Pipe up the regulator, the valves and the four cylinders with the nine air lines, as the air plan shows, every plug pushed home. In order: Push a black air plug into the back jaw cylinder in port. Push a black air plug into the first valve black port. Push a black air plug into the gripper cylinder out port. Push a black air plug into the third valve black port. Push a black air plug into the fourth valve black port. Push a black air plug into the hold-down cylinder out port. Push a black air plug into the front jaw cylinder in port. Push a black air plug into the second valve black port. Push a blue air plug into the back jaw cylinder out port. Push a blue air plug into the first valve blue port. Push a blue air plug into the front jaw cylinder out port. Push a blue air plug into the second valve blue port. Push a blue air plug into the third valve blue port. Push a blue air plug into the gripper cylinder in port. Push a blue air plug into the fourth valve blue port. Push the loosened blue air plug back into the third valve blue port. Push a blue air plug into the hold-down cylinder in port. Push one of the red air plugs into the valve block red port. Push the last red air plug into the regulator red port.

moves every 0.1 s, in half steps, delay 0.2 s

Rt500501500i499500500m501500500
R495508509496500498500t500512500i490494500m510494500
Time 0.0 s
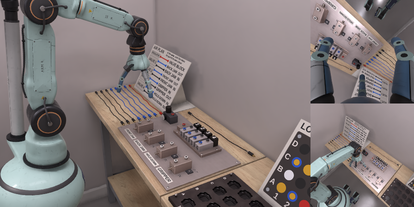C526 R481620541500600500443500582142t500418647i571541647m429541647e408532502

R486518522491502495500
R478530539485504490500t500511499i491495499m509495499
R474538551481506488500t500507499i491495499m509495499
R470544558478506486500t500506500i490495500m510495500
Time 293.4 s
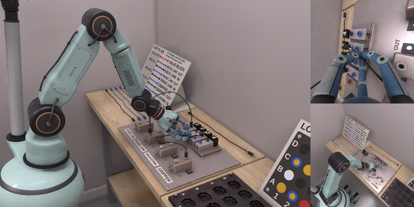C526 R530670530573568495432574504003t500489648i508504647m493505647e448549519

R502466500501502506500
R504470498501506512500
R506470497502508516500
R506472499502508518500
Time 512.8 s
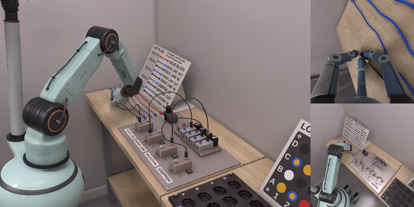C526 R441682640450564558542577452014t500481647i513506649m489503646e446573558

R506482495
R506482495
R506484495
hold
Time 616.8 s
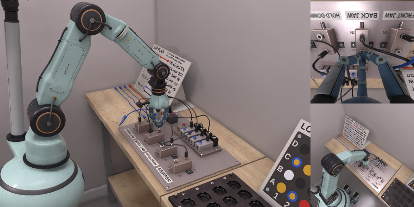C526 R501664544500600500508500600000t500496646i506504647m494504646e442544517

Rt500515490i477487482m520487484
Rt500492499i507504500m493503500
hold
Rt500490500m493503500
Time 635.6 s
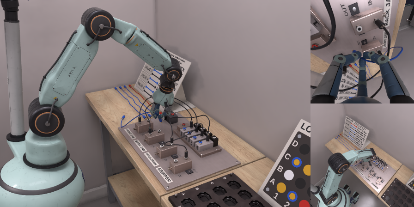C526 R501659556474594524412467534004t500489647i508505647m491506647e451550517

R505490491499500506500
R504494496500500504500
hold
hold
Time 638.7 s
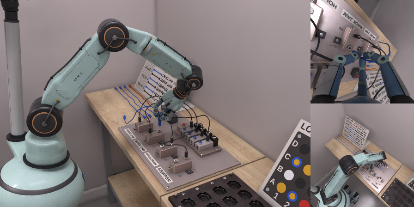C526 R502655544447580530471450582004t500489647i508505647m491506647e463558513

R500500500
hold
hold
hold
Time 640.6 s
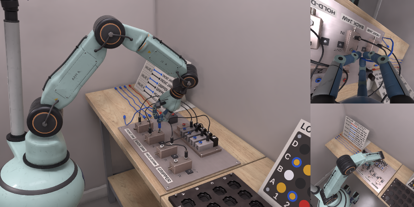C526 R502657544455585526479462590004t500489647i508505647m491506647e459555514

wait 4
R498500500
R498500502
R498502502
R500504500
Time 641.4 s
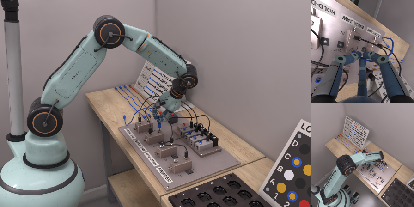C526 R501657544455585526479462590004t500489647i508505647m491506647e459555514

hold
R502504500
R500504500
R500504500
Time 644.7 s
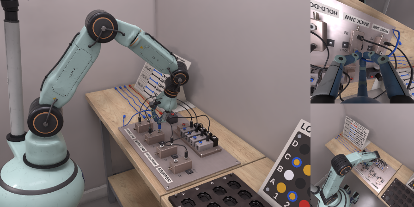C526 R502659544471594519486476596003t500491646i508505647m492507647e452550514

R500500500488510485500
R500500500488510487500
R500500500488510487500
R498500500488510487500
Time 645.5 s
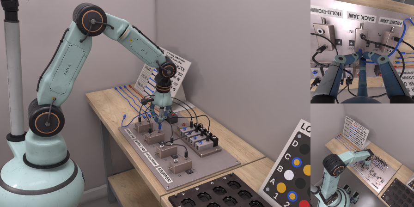C526 R502660544492600506499494600004t500491646i508505647m491506647e443545516

R498500502493508491500
R498500502495506492500
R500500500495504494500
R500500500
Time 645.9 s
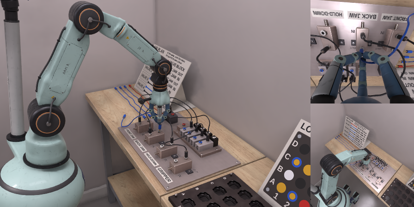C526 R502660544498600502504498600004t500490647i508505647m491506647e440543516

R500500500498502498500
hold
hold
hold
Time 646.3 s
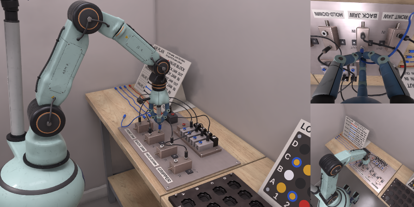C526 R502660544500600500505500600004t500490647i508505647m491506647e439543516

hold
Rt500498500i502501500m499499500
hold
hold
Ri501500500
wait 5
R500504500
R500506500
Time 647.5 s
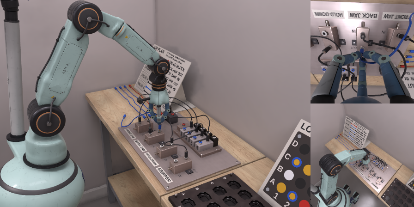C526 R502660544500600500505500600006t500488647i510506647m491506647e439543516

R500506500
R500506500
R500506500
R500506500m499500499
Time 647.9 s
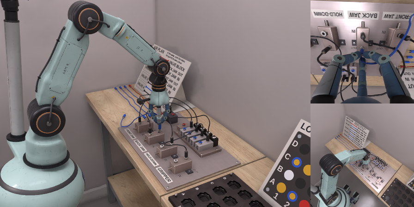C526 R502661544500600500505500600006t500488647i510506647m490506647e440543517

R500506498
R500506498m498500499
R500506500
R500506500
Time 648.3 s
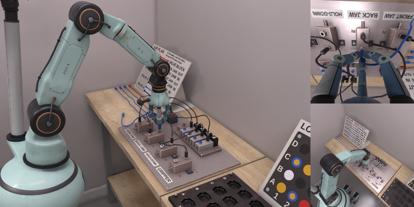C526 R502662544500600500505500600007t500488647i510506647m490506646e441544517

Rm500500501
R500504500m501500502
Rm503499502
Rt500499501m504499501
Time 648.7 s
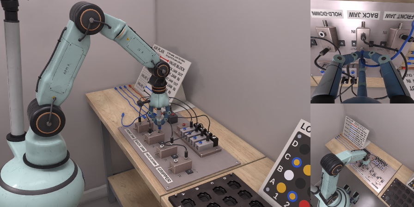C526 R502662544500600500505500600007t500489646i510506647m489506646e441544517

hold
hold
Rm499501499
Rt500501499m496501499
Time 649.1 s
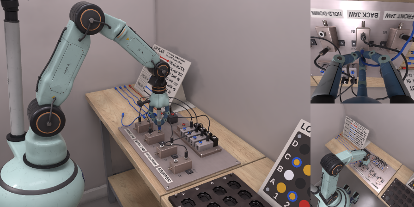C526 R502663544500600500505500600006t500487647i510506647m492505647e441544517

Rt500496499i504502500m493503499
Rt500492499i508505500m490505500
R500500500t500491499i509505499
Rt500496500i505503500m496502500
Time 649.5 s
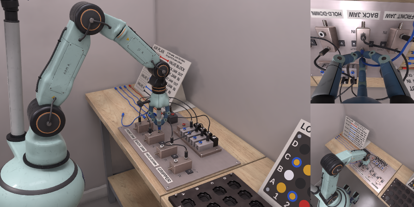C526 R502663544500600500505500600011t500486647i511506647m488507646e441544517

Ri501501500
hold
Rt500501500m501500500
R500504502
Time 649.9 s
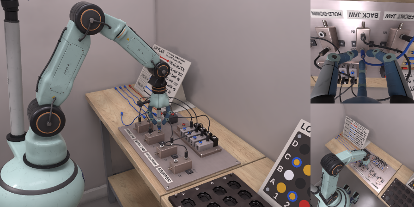C526 R502663544500600500505500600024t500480646i517510646m483510646e441544517

R500508502
R500510502
R500510500
R500510500
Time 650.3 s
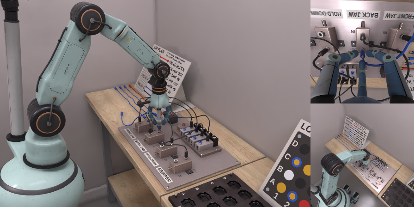C526 R502664544500600500505500600023t500481646i517510646m483510646e442545518

R500508500
hold
hold
hold
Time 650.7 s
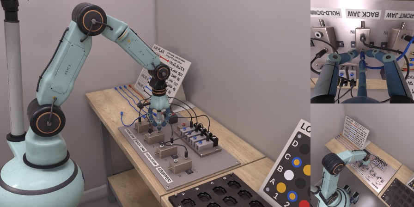C526 R502666544500600500505500600023t500481646i517510646m483510646e443545518

Rt500504500i496498500m503498500
hold
Rt500504500i496498500m504498500
Rt500504500i496498500m504498500
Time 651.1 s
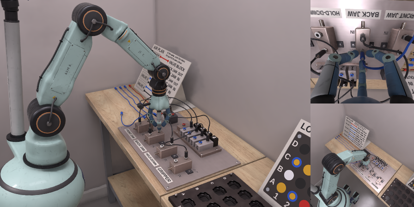C526 R502666544500600500505500600018t500483646i515509646m485509646e443545518

Rt500504500i496498500m504498500
Rt500504500i496497500m504498500
Rt500504500i500499500m504497500
Rt500505497i493495496m507496496
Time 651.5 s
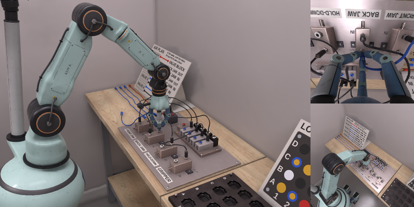C526 R502666544500600500505500600010t500487647i512507647m488507647e443545518

Rt500515491i480488487m519489487
Rt500522486i471483479m527484479
Rt500518490i476487484m522487484
R498500498
Rt500518490i477487484m522487484
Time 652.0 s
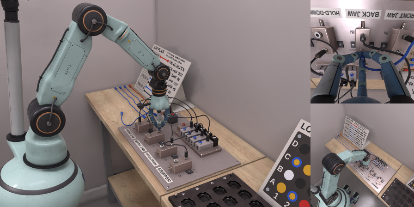C526 R502666544500600500505500600006t500489646i510506646m490506646e443545518

R498500496i476486483m523487483
hold
hold
R500502498t500521488i474485480m526485481
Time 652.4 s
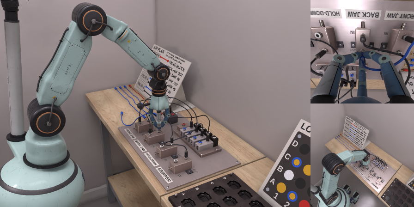C526 R502666544500600500505500600006t500489646i510506646m490506646e442545518

Rt500523486i471483477m528483478
Rt500524485i470482475m529483476
R500506498
R500508498
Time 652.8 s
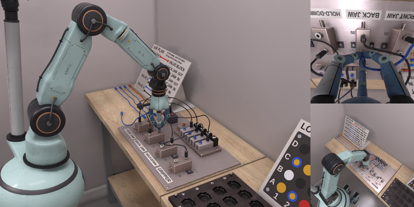C526 R502666544500600500505500600006t500490646i510506646m490506646e442545518

R500510498
R500514498
R498516498
R498516498
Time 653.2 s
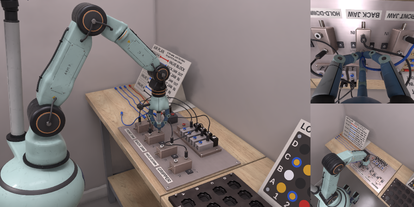C526 R502666544500600500505500600006t500490646i510506646m491506646e443545518

R498518498
R498522498
R498522498
R498518496
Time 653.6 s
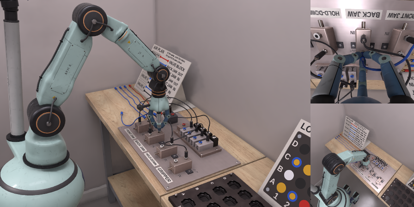C526 R502668544500600500505500600006t500490646i510506646m491506645e444546518

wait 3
R498518498
hold
hold
R498514496
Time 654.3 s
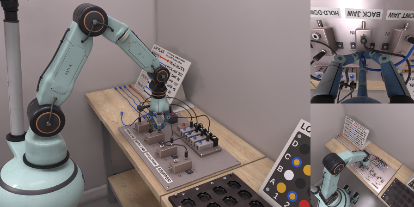C526 R502668544500600500505500600005t500490646i510506646m491506645e444546518

R498510496
R498506498
R498504498
R498500498
R498496498
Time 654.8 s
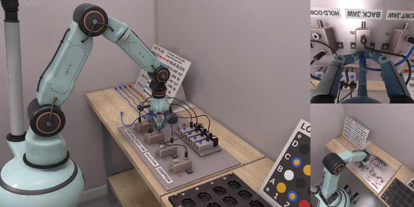C526 R502668544500600500505500600006t500490646i510506646m491506646e443546518

R498494496
R498492496
hold
R498492498
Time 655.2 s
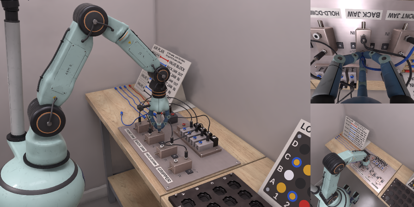C526 R502667544500600500505500600006t500490646i510506646m491507646e443546518

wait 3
R498496498t500521486i473484478m526484479
R498498498t500509494i485491490m514491490
R498498498t500495499i501501498m498500498
R498494498t500490501i507504501m492503501
R498474498t500489501i508505500m491504501
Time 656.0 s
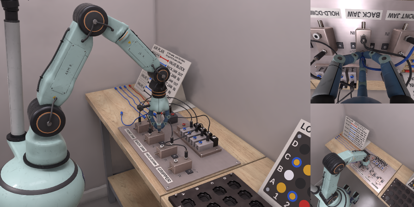C526 R502667544500600500505500600008t500489645i511506646m490507646e443546518

R500450498t500492501i508504501m492504501
R502440500t500498500i503502500m497502500
R502440502
R500440502m502499500
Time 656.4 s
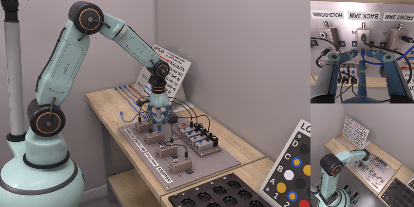C526 R502659543500600500505500600027t500479646i518511646m481511646e439543516

R500442502i499499500
R500444500
R500446500500498500500
R498458500499494494500
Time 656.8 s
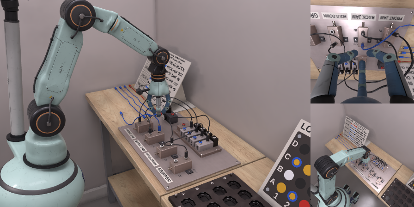C526 R502644544500600500505500600024t500479646i518510646m483510646e433539513

R498468502497488488500
R497468506494480481500
R497466508494478479500
R497476506496486484500
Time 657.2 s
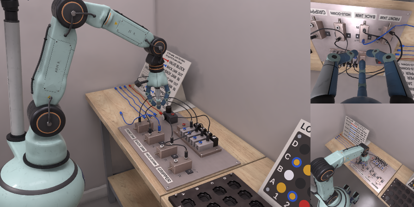C526 R502638544509600498496502600024t500479646i517510646m483510646e426537511

hold
hold
hold
R494486505497488490500
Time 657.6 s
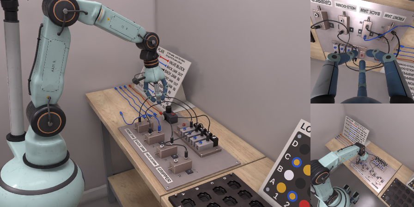C526 R501635545516599497490504599024t500479646i517510646m483510646e422535509

R489472511494476481500t500503499i495498498m505497498
R486470516493472477500t500499500i500501500m500500501
R488476517494472479500t500503499i496498498m504498498
R486482518492472481500t500506498i493496497m507496497
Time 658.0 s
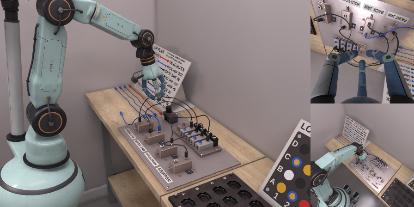C526 R500630547527596497477510597020t500481646i515509645m485509646e416534507

R484486520492470481500t500501500i499499500m502499499
R478488523494468481500t500502499i497498499m503498499
R474488523494468483500t500497502i505503503m495503503
R473488525496466484500m495503502
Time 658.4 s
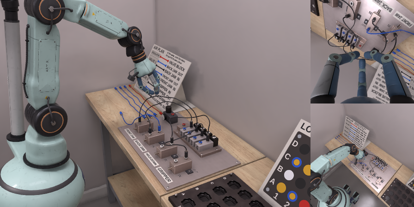C526 R497627551541591500459519589013t500483645i512507644m488507644e410532502

R471490527496466484500
R469492530496466484500
R471494531496466484500
R473496529496468486500
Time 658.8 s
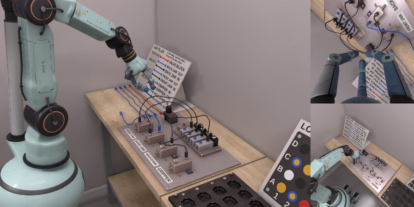C526 R491624558551585508441529575021t500481647i516510647m484509646e404531497

R473498529496468486500
R473500527496468486500
R473504527497468488500
R475506527497468488500
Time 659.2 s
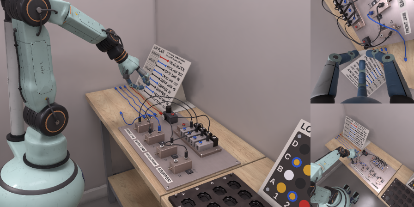C526 R485623564557580519428538558022t500481647i516510647m483510646e402531492

R475510527495470491500
R475512527495470491500
R477512527495468491500
R477514527495468492500
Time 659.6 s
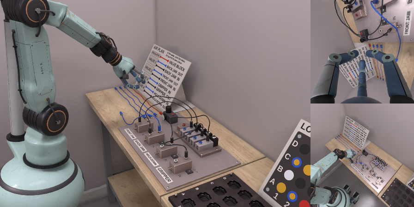C526 R479625570558576529420546539022t500481647i516510647m483510646e402531491

R477516527495470492500
R477518527495472492500
R477516525495472494500
R479514525495472494500
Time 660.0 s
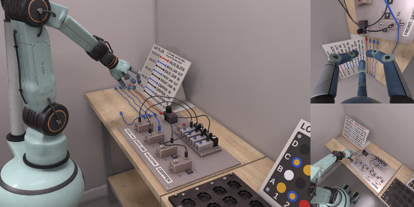C526 R474628577555574539417552518022t500481647i516510647m483510646e403531492

R479516525495470494500
R479518525495470494500
R481518524494472497500
R483518524494474497500
